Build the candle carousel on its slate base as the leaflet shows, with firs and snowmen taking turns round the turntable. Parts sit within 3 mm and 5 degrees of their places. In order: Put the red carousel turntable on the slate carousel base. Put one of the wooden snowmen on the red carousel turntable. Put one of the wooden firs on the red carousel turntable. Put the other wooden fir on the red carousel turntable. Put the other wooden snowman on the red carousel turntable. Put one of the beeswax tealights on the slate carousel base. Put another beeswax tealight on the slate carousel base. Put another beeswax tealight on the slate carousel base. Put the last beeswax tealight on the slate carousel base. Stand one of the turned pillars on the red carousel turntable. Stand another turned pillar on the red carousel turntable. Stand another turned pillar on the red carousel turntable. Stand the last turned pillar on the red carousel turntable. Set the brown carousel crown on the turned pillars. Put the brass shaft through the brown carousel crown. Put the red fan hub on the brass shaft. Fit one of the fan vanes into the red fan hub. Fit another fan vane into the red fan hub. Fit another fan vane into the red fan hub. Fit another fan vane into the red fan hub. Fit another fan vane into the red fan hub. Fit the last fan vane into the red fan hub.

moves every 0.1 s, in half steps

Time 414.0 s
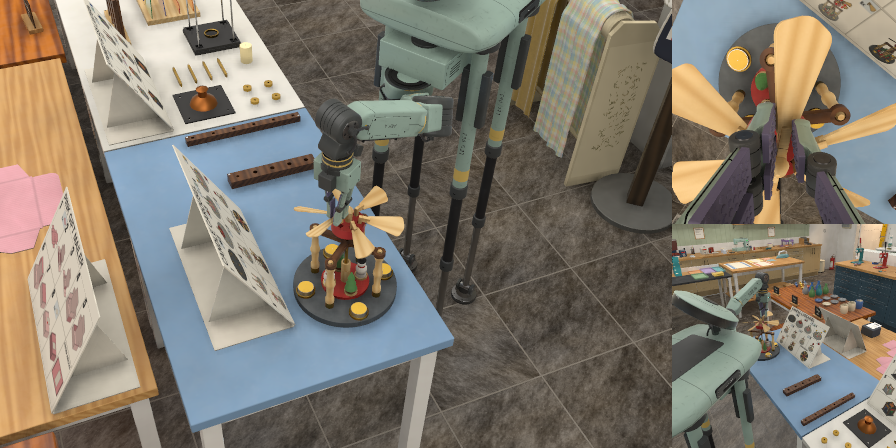C544 R504790553501600503417499556012e560768611

hold
hold
R500502500
R499504498
R500508500499500503500
R500508500
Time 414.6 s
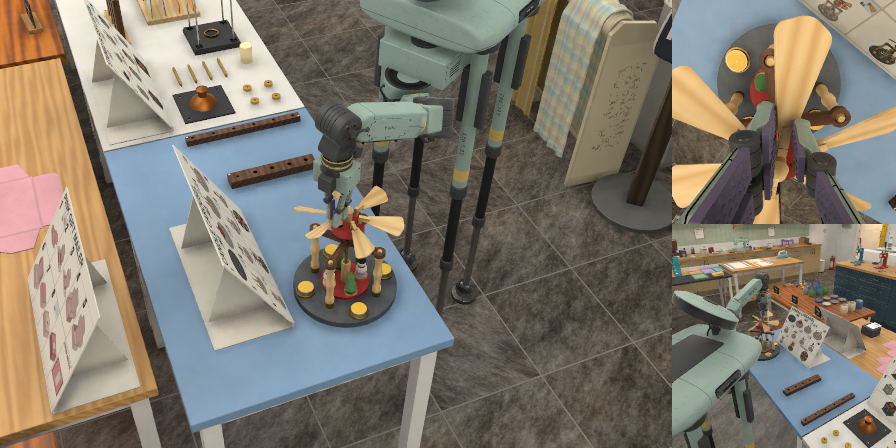C544 R504791553500600503417498556012e560769610

R501506502
R498506501
R498506501
R500506500
R500506500
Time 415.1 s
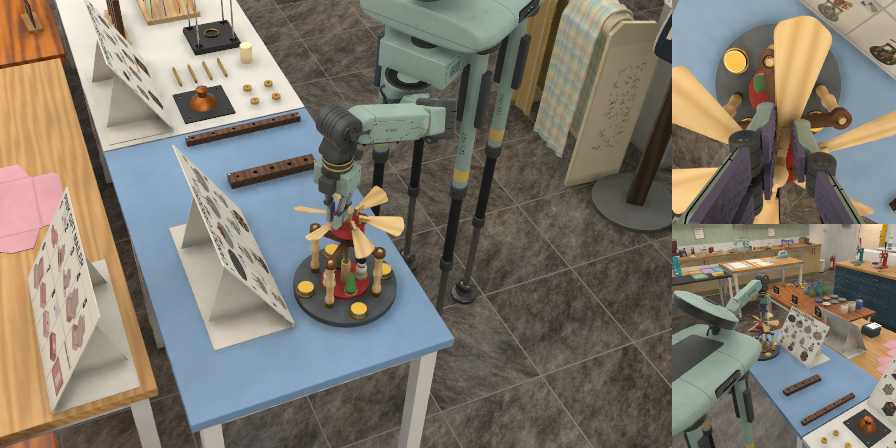C544 R504793553500600503417498556012e562769610

R500506500
R500506500
R500508500
R500508500
R500506500
